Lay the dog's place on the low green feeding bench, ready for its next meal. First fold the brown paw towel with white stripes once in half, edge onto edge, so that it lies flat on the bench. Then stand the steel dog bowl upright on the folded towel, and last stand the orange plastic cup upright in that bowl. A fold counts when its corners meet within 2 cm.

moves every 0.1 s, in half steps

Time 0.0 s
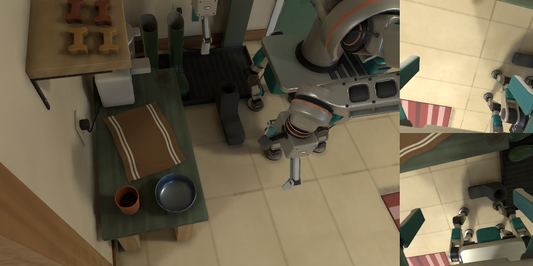C559 R517680455500600500479500598144e505618539 L570688347500600500479500598144e645583344

hold
R500510500501500498500e500494500 L500510500e488492509
R502530501e496492499 L502528501500500497500e472486519
R502550501501500496500e491498498 L503546500501500496500e459488529
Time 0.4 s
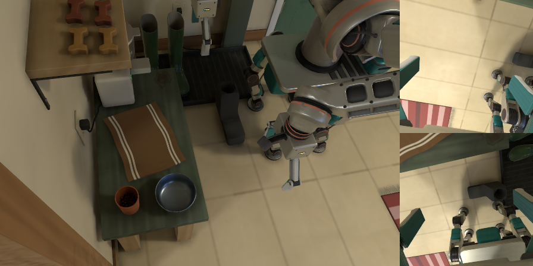C559 R517683455501600501479500598144e505618538 L570691347501600500479500598144e643582345

R500556500500500497500e487504497 L502552501e461498533
R498542499e490500500 L498542499500500500500e476504534
R498514499499500504500e498484499 L497520500499500504500e492500529
R500498500e504478501 L498502499e501496518
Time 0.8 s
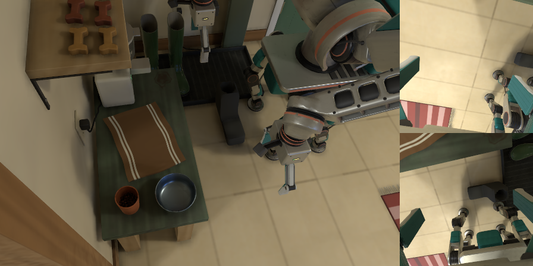C559 R517689455501600500479500598144e504618538 L570697347501600500479500598144e638582350

Le503494510
L500500500
hold
hold
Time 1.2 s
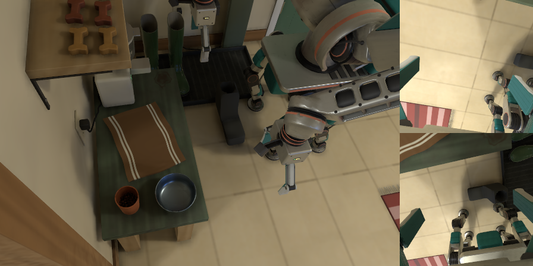C559 R517689455500600500479500598144e504616538 L570697347500600500479500598144e638581351

L500500500
R497502500499500502460 L497506498502500501460
R490514500499498502460 L479528488505502507460e509548459
R486520499498496503460 L467542484508502509460e510574439
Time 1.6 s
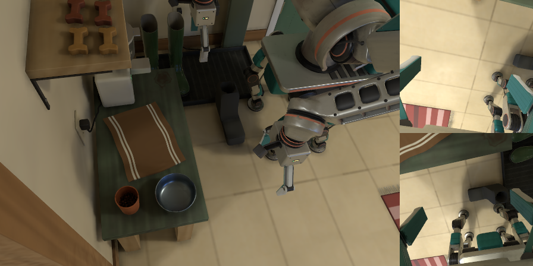C559 R516690455499600500478500598127e504616538 L569699346499600502479498598131e638583349

R487518497499496502460 L471538485507502508460e518584438
R492510497499498502475 L483522492505500504460e524572453
L494504498502500501460e532564466
L498500499500500500460e531562471
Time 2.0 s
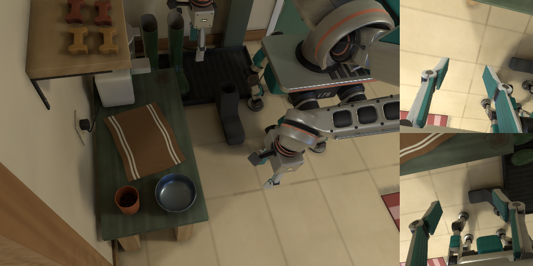C559 R515691455498600499477500597089e504617538 L566702344496600505480495598057e642595340

R500504500500500500460 L492510497500500500472e526572467
R491512498499498502460 L465538493503502505500e501596453
R484522498499496504460 L433570491508504509500e473618441
R472538496498494506484 L408594497510504510500e449640435
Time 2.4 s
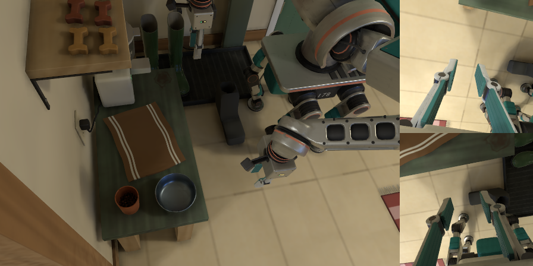C559 R513693454497600499476501597049e503618538 L559709343493599507481491598034e643610333

R465548496498492506500 L395596507509506512500e439662442
R464550497497492508500 L392582522506506512500e443690453
R464548494497492508500 L390566531503504512500
R464552494495492509500 L386554542501504511500
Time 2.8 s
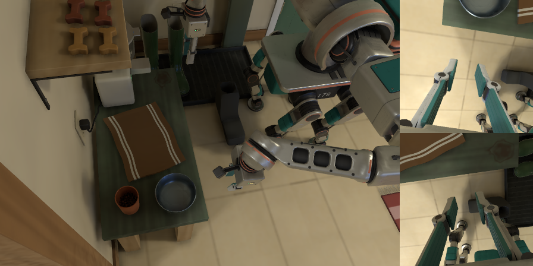C559 R507702454493600497472501596034e502622539 L542722346488599512485486598034e633639325

R461554495495492509500 L378542552500504510500e406718516
R461554495495492509500 L374532564498506509500
R461554495495490509500 L372522573495508509500
R461556495495490509500 L375516582495508509500
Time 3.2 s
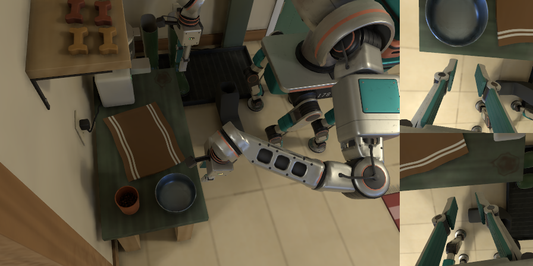C559 R501710453489599494467502594034e501627539 L522728356484598512489486598034e617672328

R460556496495490509500 L378510587493508509500
R460556496495492509500 L384508592493508509500
R461556495495492509500 L388506598493508509500
R461556495495490509500 L393504601493506509500
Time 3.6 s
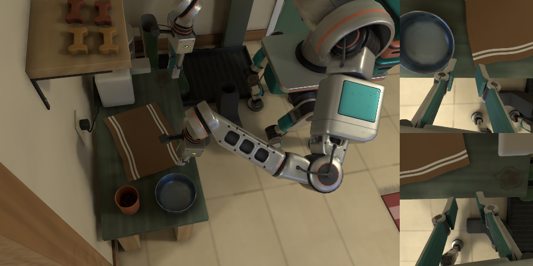C559 R495720452484598491462502592034e500632539 L503729371480598510494489599034e596684337

R461556492495490509500 L394502603491506511500e388542572
R459556494494490511500 L399500606491506511500e392538576
R461556492494490511500 L402500612490508513500e399532581
R461556492496490512500 L407502613489508511500e403524584
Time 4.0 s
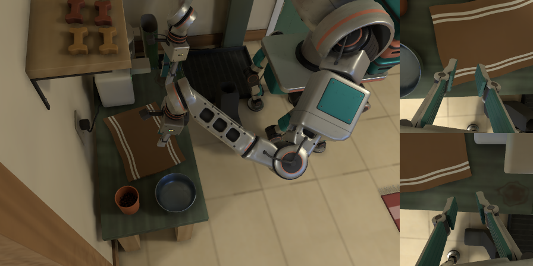C559 R488729451480597488456502590034e500638539 L486730389476597506498494600034e578690349

R461556492496490512500 L407504612489508511500
R463554492494490511500 L403516604492508514500
R463556492494490511500 L396532594495508513500
R465556490495490509500 L392546583498510516500
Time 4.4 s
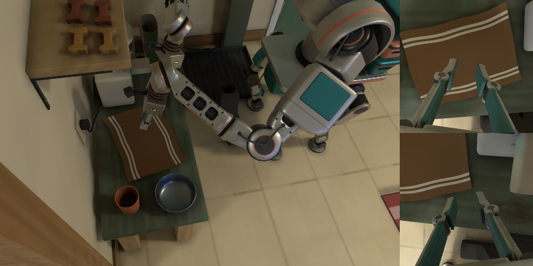C559 R482738449475595484451502587034e500644539 L470733406470595503503498600034e563693364

R464554487495490509500 L388554575498510516500
R467554487497492508500 L387558569499510517500
R467554487497492508500 L386562568499510517500
R473548489497494508500 L387564566499508514500
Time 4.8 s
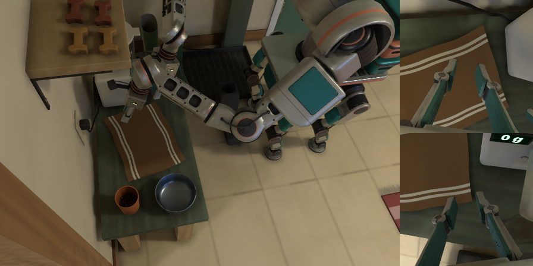C559 R476747447472594481447501585034e500651537 L452742418464593504509499600034e553694380

R477540490497494508500 L391566565500506513500
R481532492498494506500 L404558554500504510500
R483528492498496506500 L423550544
R489522494498496503500 L449534526
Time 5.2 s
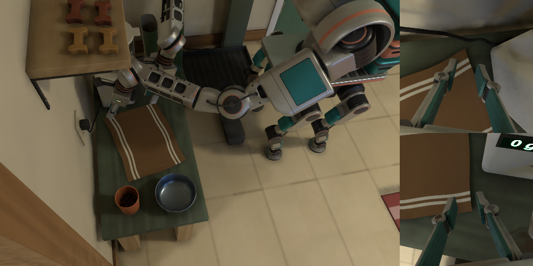C559 R473752446469593479445500583034e501655535 L436751427460592505511500599034e544690396

hold
hold
hold
R500500500
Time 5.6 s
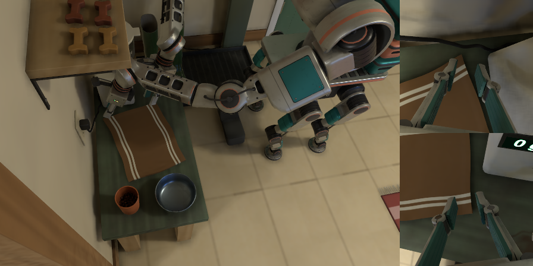C559 R473753445469593478444501583034e501657536 L434753428459591505511500599034e542688400

hold
hold
R500512500 L500512500
R500526500 L500526500
R501538498 L502538501
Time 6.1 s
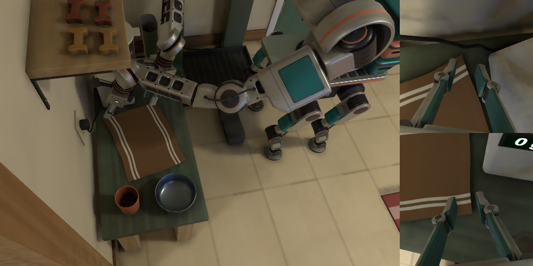C559 R473755445469593478444501583034e502658535 L434754428459591505511500599034e542689401

R501540498 L500540500
R501536498 L499538502
R502534501 L500534500
R499526502 L502528501
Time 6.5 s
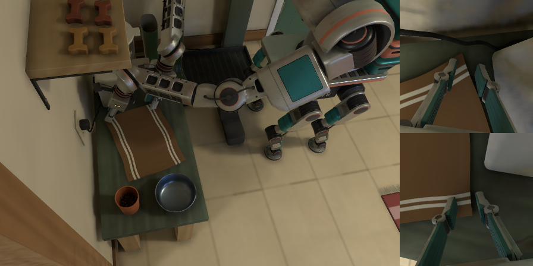C559 R473761445469593478444501583034e503662534 L434761428459591505511500599034e542689403

R500516500500500500493 L500516500500500500493
R499512502
R499510502502502501486 L500506500500500500486
L502506501
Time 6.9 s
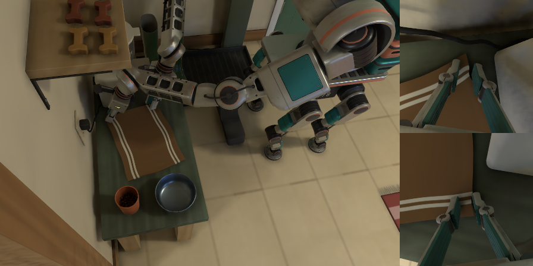C559 R473762445469593477444502583020e503663534 L434762428459591504511500599020e542689404

R498510506502502501490 L502506501501500498492
R496510505503500500490
R498508503503500500495 L500504500501500498494
R498508503503500500495 L499504502500500500494
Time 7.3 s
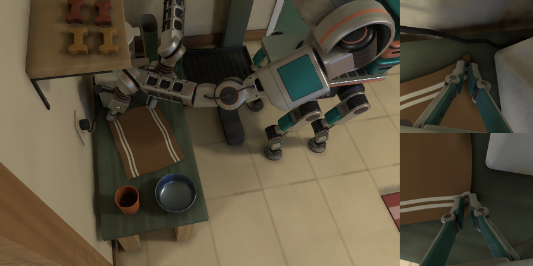C559 R473762445469593478444501583009e503663534 L435762428459591504511500599004e542689404

R499508504502500501495 L499504502
hold
R499506504 L500502503
hold
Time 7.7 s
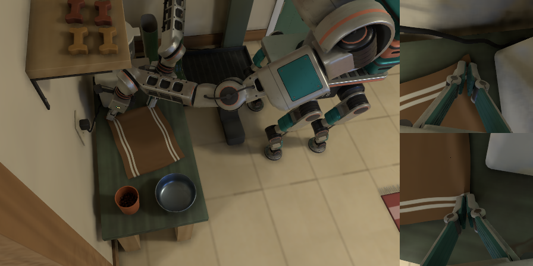C559 R473762445469592478444501583003e503663534 L434762428459591504511500599004e542690404

R498506503503500500490
L500502500
hold
hold
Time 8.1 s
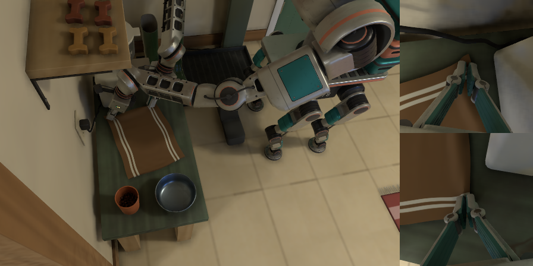C559 R473762445469593478444500583003e503663533 L435762428459591504511500599004e542690404

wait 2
R500488503500502500500 L501480498501498498500
R502470501498502499500 L504456495503496500500
R501450498495502496500 L505436491506488499500
R502436494492502494500 L506428489511480499500e504494462
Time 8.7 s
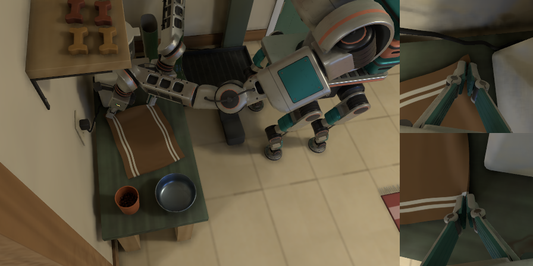C559 R473759445469592478445501583003e502660535 L435756427459591505509499600004e543690401

R502430491490504490500 L509430489515470497500
R504426488485506486500 L511428486518464496500
R504420488484508485500 L514424485521460496500
R504420488481508485500 L514426485521460496500
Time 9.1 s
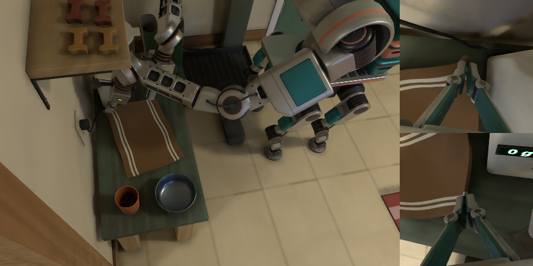C559 R473746444474592472447510584003e500655540 L437744425459591506490490599004e543689395

R504430488483506486500 L513440487518466496500
R503444490486506489500 L509454489512474497500
R502464494491504493500 L506470492508484499500
hold
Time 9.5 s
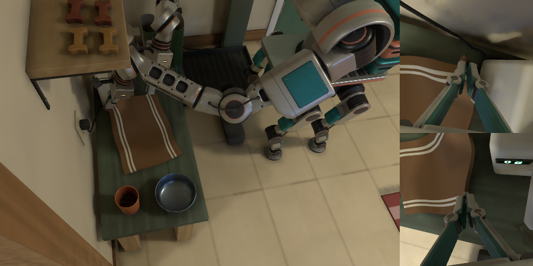C559 R474736442479591465451521585002e499651544 L438735423459591507474481595004e544689392

hold
hold
R500500500
hold
hold
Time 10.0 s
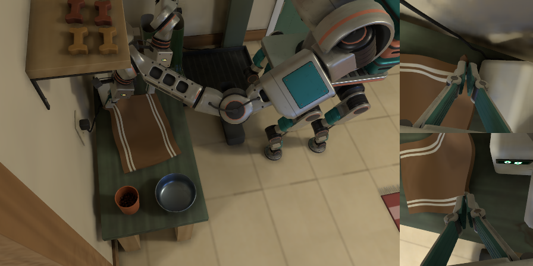C559 R474735442479591465452522585002e499651545 L438735423459591507473481594004e544689392

hold
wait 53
R502500497 L500500497501498498500
R510494480498502496500 L506496482502492497500
R522490459495504493500 L514490463506484492500
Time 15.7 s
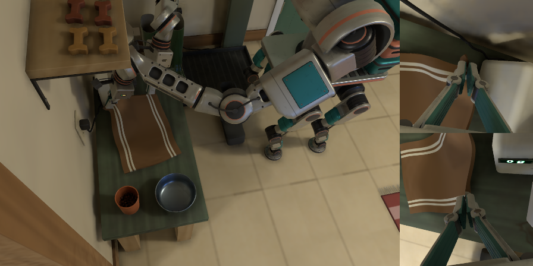C559 R475735440480591464452523585003e499651544 L439735422460591507471480594004e544689392

R534484437491506488500 L525484439509474489500
R543484422488508486500 L530484422512468484500
R547492415488510486500 L535488413514462483500
R549502409485510486500 L536494412515462481500e512490459
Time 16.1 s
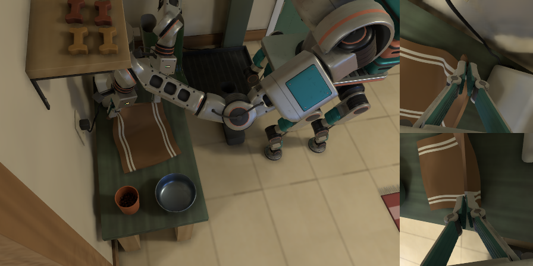C559 R481733428485591460459531586002e500653537 L444732410466594507453477585004e546689387

R547518410487510487500 L539510408514462483500e516496457
R547530415487510487500 L538526406511464483500e520500455
R544544421489508489500 L538546406511466483500e524508460
R540554427490508490500 L537558407512468484500e523512467
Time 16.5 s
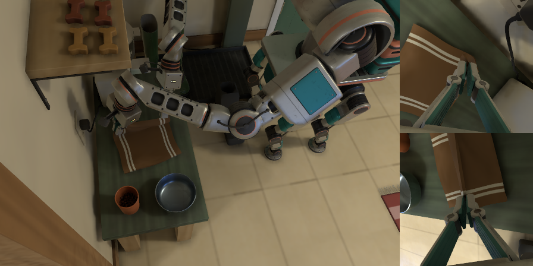C559 R489738414490589455465539585002e504660526 L450737395474596507435477572004e549689380

R535560433492506491500 L533566419511470486500e523512474
R532562439491506493500e541570454 L530570429509474489500
R529564447492504494500e546582460 L524574440507478491500
R526564454494504495500e549588467 L522574446505482494500
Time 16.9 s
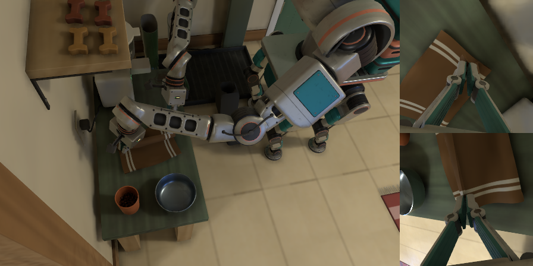C559 R494748404493587452470544584002e511670518 L455748383479597509424478561004e552691376

R522558462495504496500e549580470 L519568454504486495500
R519552469495504496500e545566475 L516560464501490496500
R512536481e534544483 L508538476502492497500
Re517522491 L504518488501496498500
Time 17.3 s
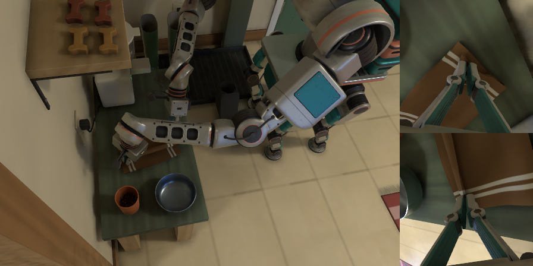C559 R497756399493586450472547584002e518682513 L457757377481598510420479556004e554692375

hold
hold
hold
L497500500
hold
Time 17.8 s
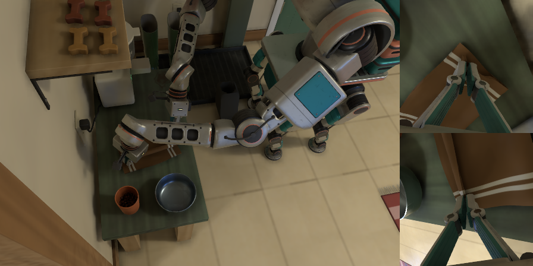C559 R497756399493586450472547584002e519683513 L458758377482598510419479555004e554692375

R502500501
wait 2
Re507514501
Re512522501
R504500498e515526497 L498498499
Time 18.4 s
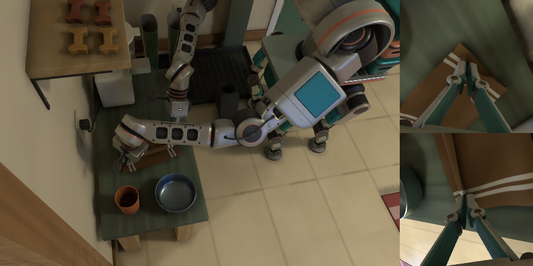C559 R497756399493586450472547584002e520684513 L458758377482598510419479555004e554692376

R509500489e517516488 L502500494
R511502483e516506480 L503500490
R510502485e512500481 L502500491
R505502491500500500519e506500489 L499500494499500502518
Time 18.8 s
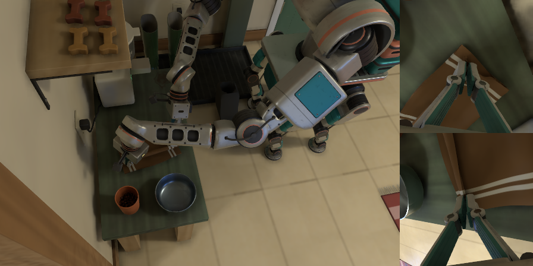C559 R498757397493586450472547584002e523686511 L458758376482598510419479555004e554692375

R502500497e501500496 L498500499
Re498500499
L500498500500500500500
hold
